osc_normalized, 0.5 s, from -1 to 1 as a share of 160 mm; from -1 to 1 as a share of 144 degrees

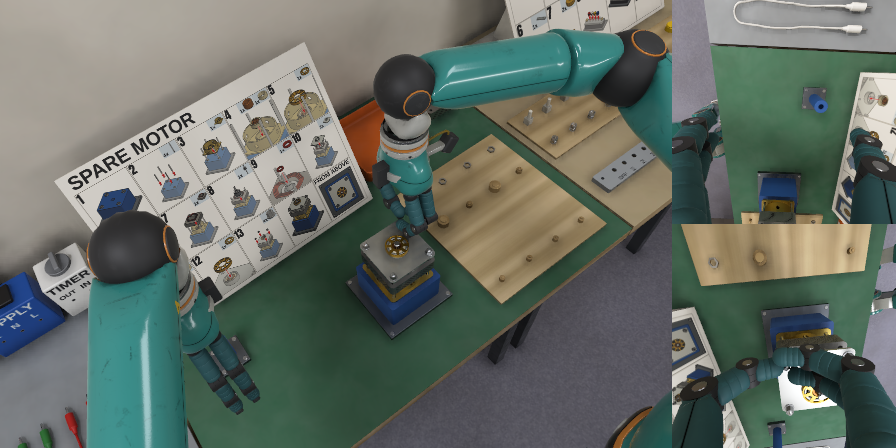R 546 -92 127, -5 9 -99, -96 28 7, 0, tips 0 -9 130, 12 -1 127, -12 10 132. L 596 225 172, -1 0 -100, 97 -25 -1, 126, tips 0 76 146, 12 -74 147, -12 -74 147. Base. Camera 277 262 778, 44 -36 -82, -75 -65 -11

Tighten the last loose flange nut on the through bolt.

[0.000, 0.000, 0.000, 0.000, 0.000, 0.000, 0.89, 0.000, -0.022, 0.002, 0.000, 0.076, 0.022, 0.000, 0.015, -0.006, 0.000, 0.000, 0.000, 0.000, 0.000, 0.000, -0.99, 0.000, 0.000, 0.000, 0.000, 0.000, 0.000, 0.000, 0.000, 0.000, 0.000, 0.000, 0.000]
